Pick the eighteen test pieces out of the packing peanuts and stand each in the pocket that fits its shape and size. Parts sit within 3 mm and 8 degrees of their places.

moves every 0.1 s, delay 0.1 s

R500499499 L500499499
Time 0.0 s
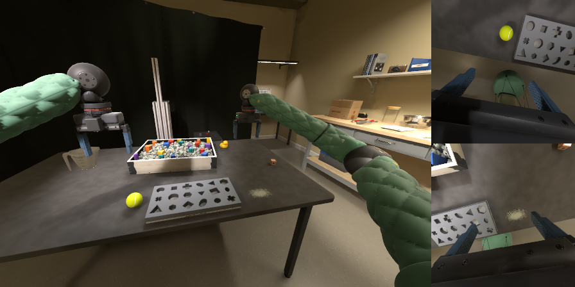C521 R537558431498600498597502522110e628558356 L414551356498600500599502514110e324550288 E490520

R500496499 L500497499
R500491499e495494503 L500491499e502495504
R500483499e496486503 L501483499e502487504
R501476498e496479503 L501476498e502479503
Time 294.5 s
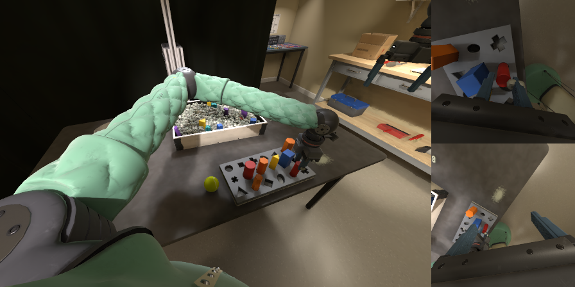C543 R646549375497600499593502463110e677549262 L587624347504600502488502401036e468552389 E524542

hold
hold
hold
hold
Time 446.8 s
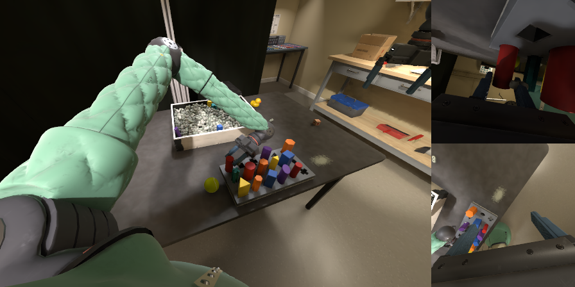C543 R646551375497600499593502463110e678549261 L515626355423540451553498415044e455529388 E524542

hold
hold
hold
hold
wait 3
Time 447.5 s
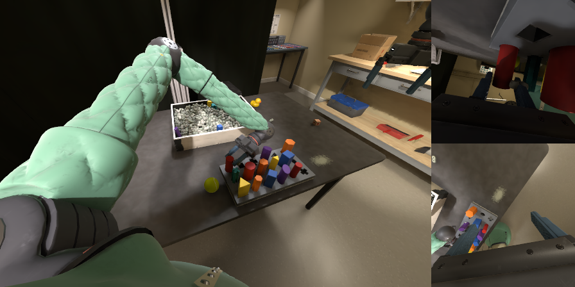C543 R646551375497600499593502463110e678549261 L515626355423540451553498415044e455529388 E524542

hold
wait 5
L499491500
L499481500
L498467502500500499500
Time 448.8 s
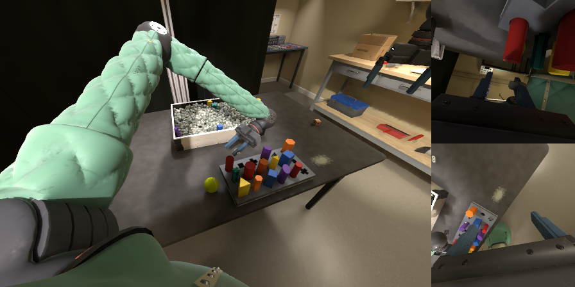C543 R646550375497600499593503463110e678549261 L514610359425545452553497415040e447519386 E524542

L491499543513502475500e458496496
L493502542514503473500
L494502543515504473500
L495504542516504473500
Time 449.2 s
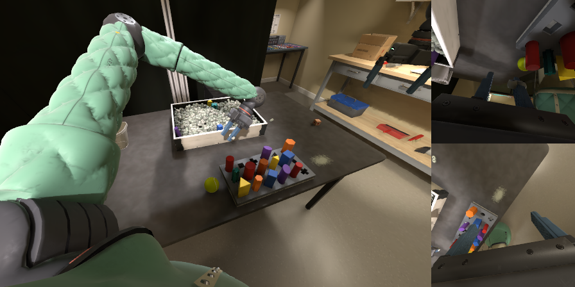C543 R646550375497600499593502463110e678549261 L510609378444575464549495413040e426515383 E524542

L496505541516504473500e454510492
L495507543516504473500e454514491
L495507545516504474500e455517490
L493507546514503479500e464520492
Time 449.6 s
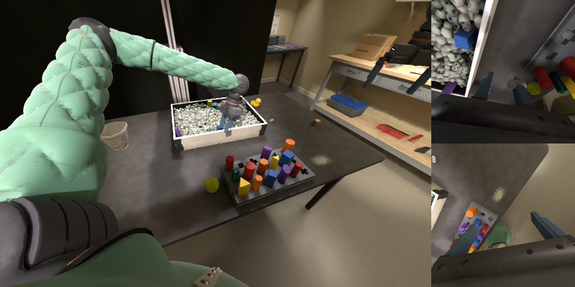C543 R647551375497600499593502463110e678549261 L509612396476596486542497409040e404518379 E524542

L492506547511503484500e475519495
L493504536506502491500e491515500
L495503523e501509503
L499501511
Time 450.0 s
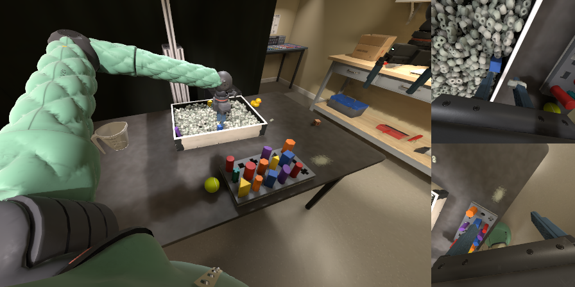C543 R647550375497600499593502463110e679549261 L506615414499600501538501407040e391524376 E524542

hold
hold
hold
hold
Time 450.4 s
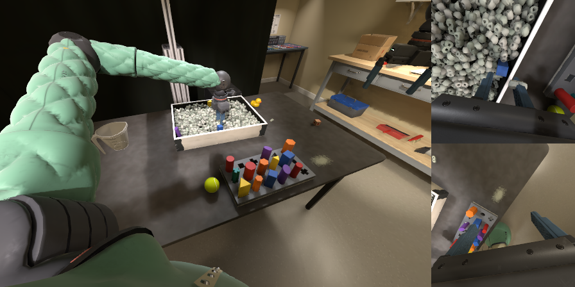C543 R647551375497600499593502463110e679549261 L505616417500600501538501407040e391525376 E524542

L499499499
hold
hold
hold
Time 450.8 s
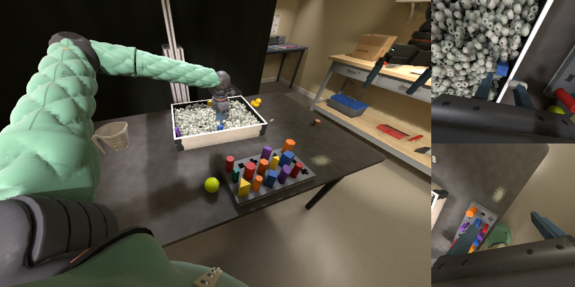C543 R647551375497600499593502463110e679549261 L505616417500600501538502407040e391525376 E524542

hold
hold
hold
hold
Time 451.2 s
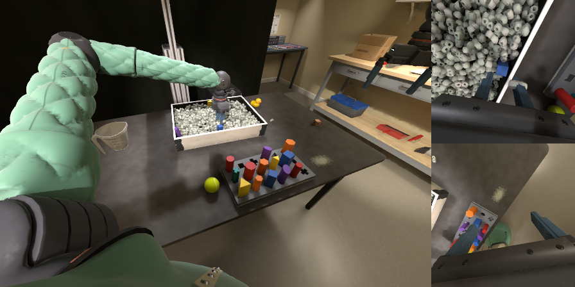C543 R647551375497600499593502463110e679549261 L505616417500600501538502407040e391525376 E524542

hold
hold
hold
L500499499
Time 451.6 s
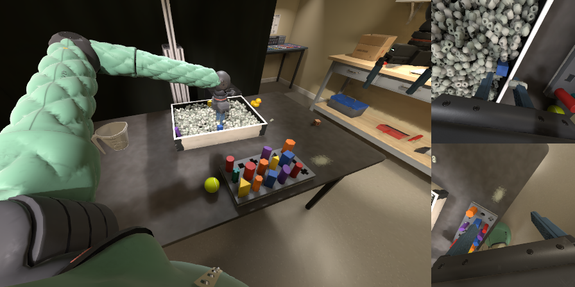C543 R647551375497600499593502463110e679549261 L505616417500600501538501407040e391525376 E524542

L500503500
L501507501500499500500
L501514502
L502519502500499500500
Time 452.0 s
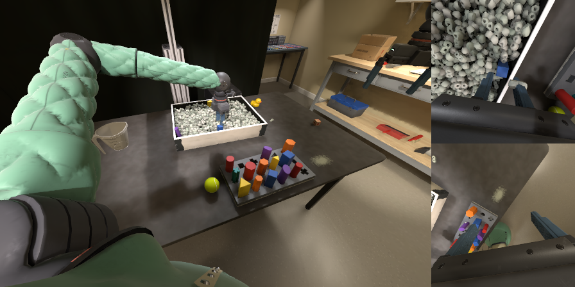C543 R647551375497600499593502463110e679549261 L506617418500600501538501408040e392526376 E524542

L501517501
L500511499
L499503499e506502503
hold
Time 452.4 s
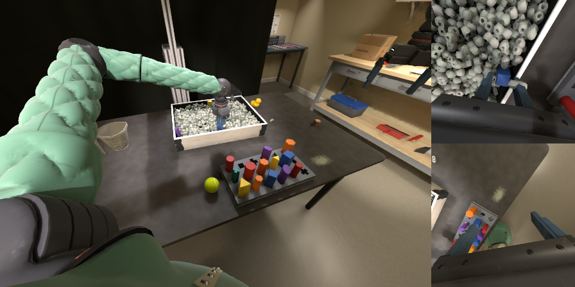C543 R647551375497600499593502463110e679549261 L506624418499600501539501408040e393529378 E524542

hold
L500499499500500500474
hold
hold
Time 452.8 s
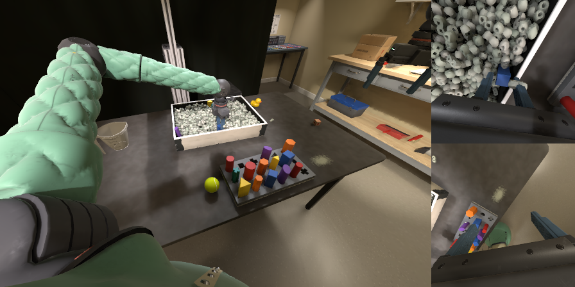C543 R647550375497600499593502463110e679549261 L506625418500600501539501408040e393529378 E524542

hold
hold
hold
hold
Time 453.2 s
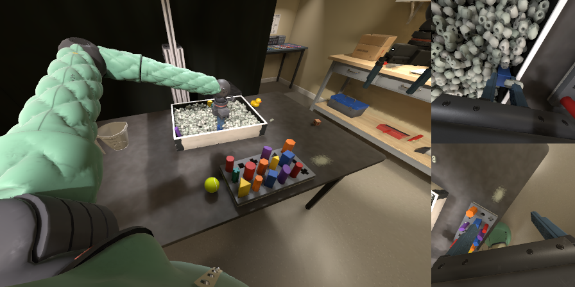C543 R647551375497600499593502463110e679549261 L506625418500600501539501408025e393529378 E524542

hold
hold
hold
L500497498
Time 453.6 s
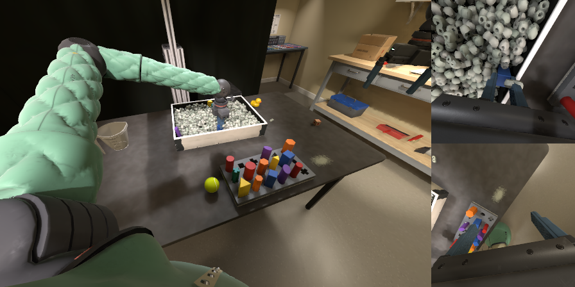C543 R647551375497600499593502463110e679549261 L506625418500600501539501408025e393529378 E524542

hold
hold
hold
hold
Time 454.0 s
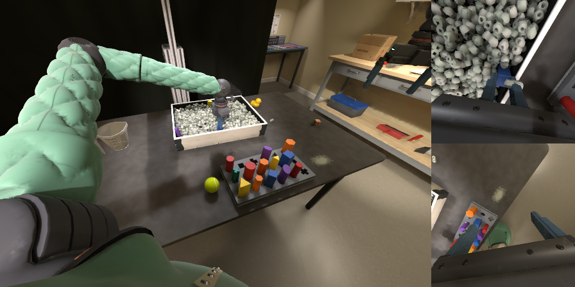C543 R647550375497600499593502463110e679549261 L506624418500600501539501408025e393529378 E524542

hold
hold
hold
hold
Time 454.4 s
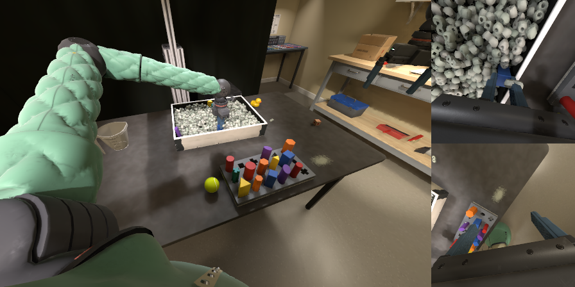C543 R647551375497600499593502463110e679549261 L506625418500600501539501408025e393529378 E524542

hold
hold
hold
hold
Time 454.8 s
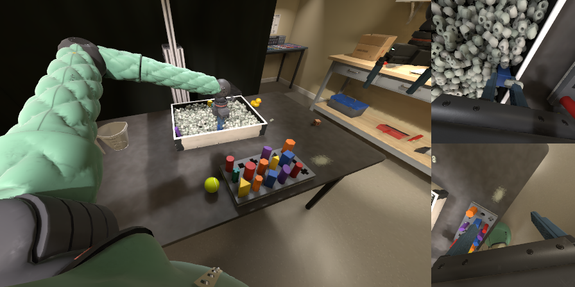C543 R647550375497600499593502463110e679549261 L506625418500600501539501408025e393529378 E524542

hold
hold
hold
hold
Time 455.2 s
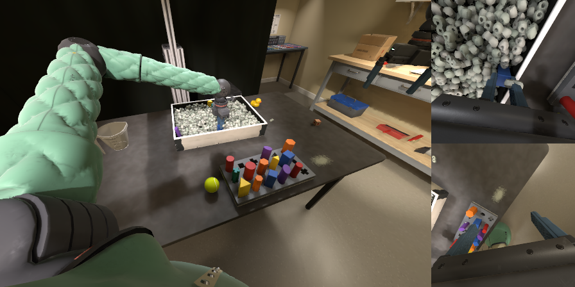C543 R647550375497600499593502463110e679549261 L506625418500600501539501408025e393529378 E524542

hold
hold
hold
hold
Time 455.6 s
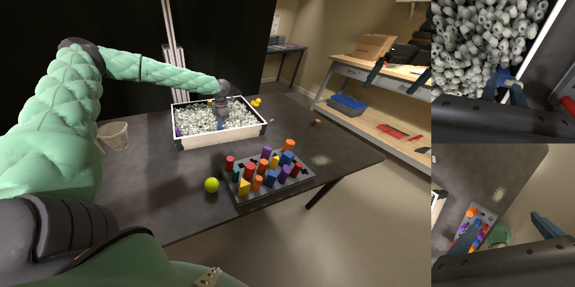C543 R647550375497600499593502463110e679549261 L506625418500600501539501408025e393529378 E524542

hold
hold
hold
hold
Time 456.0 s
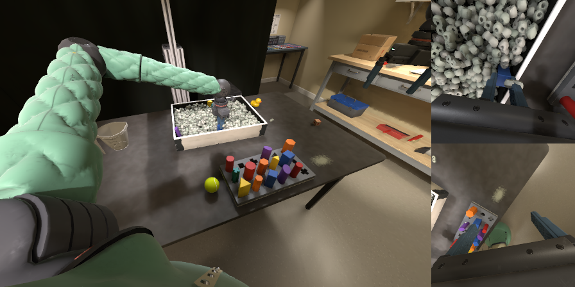C543 R647551375497600499593502463110e679549261 L506625418500600501539501408025e393529378 E524542

L499491499
L499483498
L499473499
L499467499e503489499
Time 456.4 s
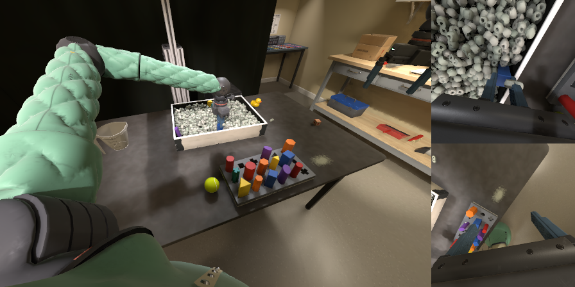C543 R647551375497600499593502463110e679549261 L506621418500600501539501408025e393528377 E524542

L499461500e503486498
L500457498e504486498
L502454495e503485497
L505450490e505483497
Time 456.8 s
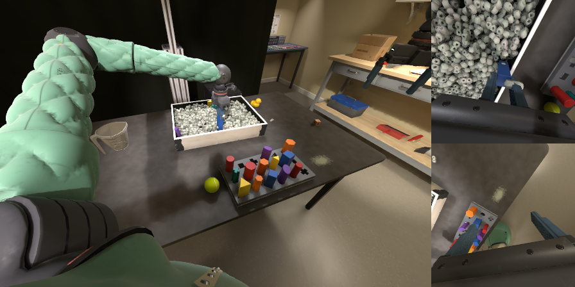C543 R647551375497600499593502463110e679549261 L506607418500600501539501408025e391522375 E524542

L510462476500501500500e508485499
L515476462
L519491453500502500500
L520502451500503500500
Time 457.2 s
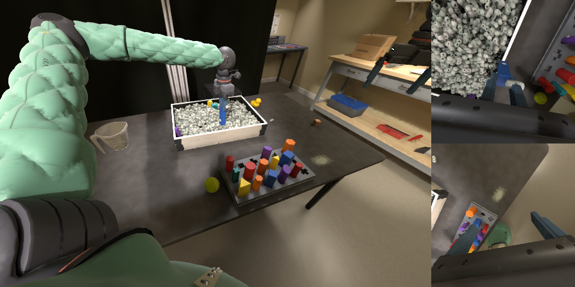C543 R647550375497600499593502463110e679549261 L510592409500600502538502408025e390515373 E524542

L521508450500504500500e520498508
L522508450499504500500e524494508
L522509449499504500500
L521510450500503500500
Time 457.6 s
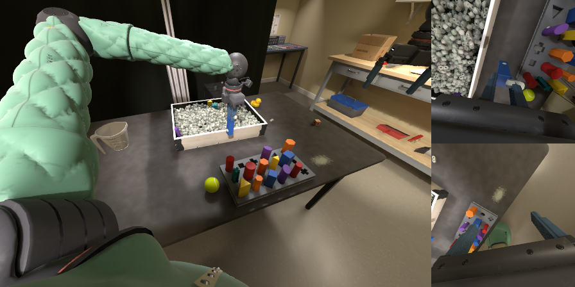C543 R647551375497600499593502463110e679549261 L518594389500600502533502406025e396512374 E524542

L519514452500503500500
L518518454e529502511
L515524462499502499500e528505511
L512527471
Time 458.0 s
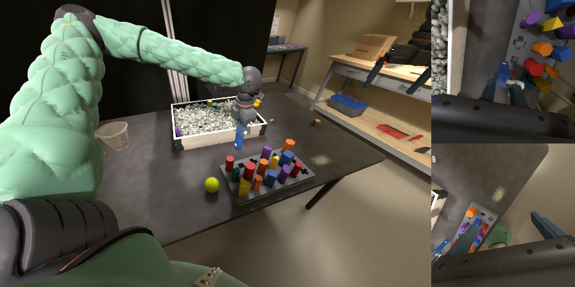C543 R647550375497600499593502463110e678549261 L527600369499600502530502405025e406511378 E524542

L507529481
L503527491
L500522497
L499516499e509510505
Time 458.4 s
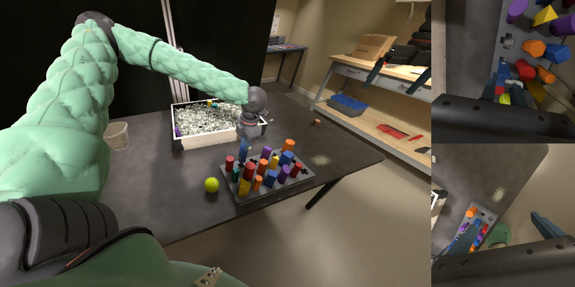C543 R647551375497600499593502463110e678550261 L530612361500600501529501404025e413515381 E524542

L499509499
hold
hold
L499498500
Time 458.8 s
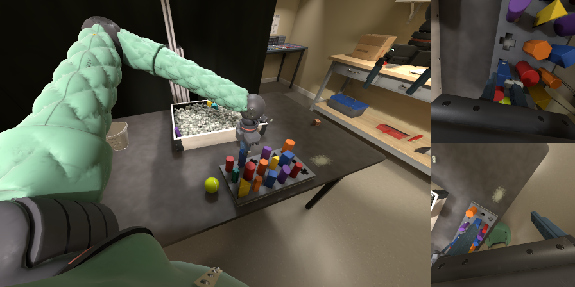C543 R647551375497600499593502463110e678550261 L530617360500600501529501404025e415517382 E524542

hold
hold
hold
L499499500
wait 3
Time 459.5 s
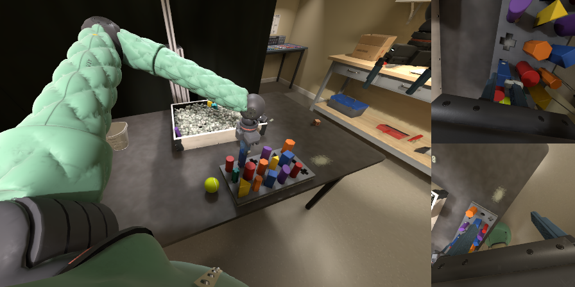C543 R647551375497600499593502463110e678550261 L530617361500600501529501404025e415517382 E524542

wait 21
L499500499
L500502499
L500503499
L500503499
L500503499
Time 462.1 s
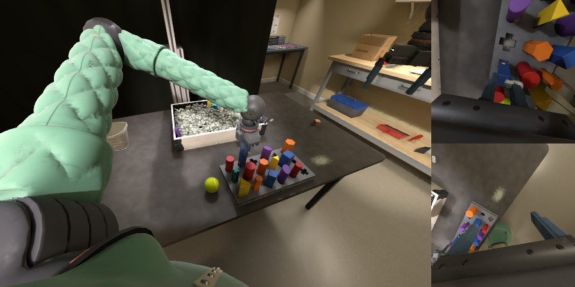C543 R647551375497600499593502463110e678550261 L531619361500600501529501404025e415518382 E524542

L500504499
L499504499
L499504499
L499504499
